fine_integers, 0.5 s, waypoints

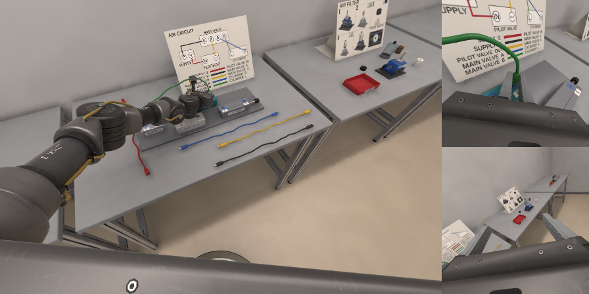R 422 -534 503, 93 -29 -21, -30 -95 -5, 110. L 834 123 84, 89 -24 -39, -26 -97 0, 13. Base. Head 5 54. Camera 123 6 656, 58 5 -81, 8 -100 0
42169,-53377,50332,22964,-4094,18711,11000,83360,12274,8444,24811,-3231,16434,1345,0,0,0,805,9494

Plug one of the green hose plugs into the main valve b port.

42182,-53404,50317,22963,-4094,18716,11000,83327,12202,6223,24826,-3239,16434,1,-1,0,2,803,9493
